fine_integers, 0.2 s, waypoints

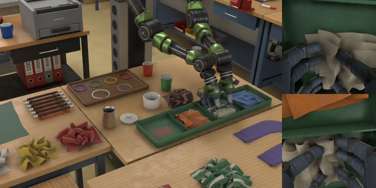R 725 -51 23, -5 10 -99, -100 -3 5, 17, tips 0 -17 142, 12 17 144, -12 17 144. L 723 18 21, -4 -9 -100, 100 -2 -4, 22, tips 0 20 143, 12 -22 145, -12 -18 145. Base. Camera 1861 -1159 1003, -73 46 -50, 52 85 1
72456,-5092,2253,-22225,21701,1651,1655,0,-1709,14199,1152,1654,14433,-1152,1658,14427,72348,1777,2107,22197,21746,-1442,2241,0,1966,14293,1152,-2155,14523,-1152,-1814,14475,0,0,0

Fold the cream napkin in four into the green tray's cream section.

72470,-5084,2279,-22225,21700,1653,564,0,-1209,14199,1152,1254,14433,-1151,1258,14427,72203,1769,1894,22228,21773,-1513,300,0,866,13993,1151,-1155,14323,-1152,-914,14275,-4,8,6
